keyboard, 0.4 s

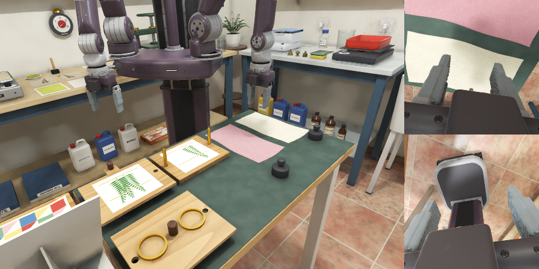R -366 330 850, 0 100 0, -96 0 29, 94. L 196 355 893, -1 100 0, -70 -1 71, 56. Base. Camera 490, -3 48 88, 100 5 0

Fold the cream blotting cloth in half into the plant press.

L> d45 f40 w41 e3 x6
